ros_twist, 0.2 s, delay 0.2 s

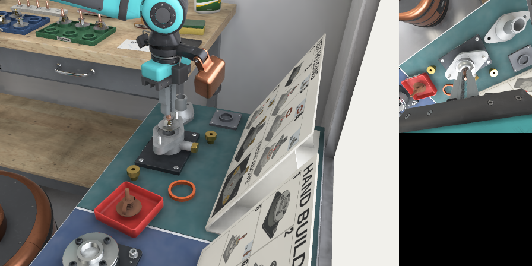R 629 290 123, 0 0 -100, 10 99 0, 7. Camera 1038 -321 569, -39 72 -57, 87 49 3

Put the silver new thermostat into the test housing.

twist: {linear: {x: -0.002, y: -0.001, z: -0.022}, angular: {x: 0.00, y: 0.00, z: 0.00}}
gripper: {position: 0.000}
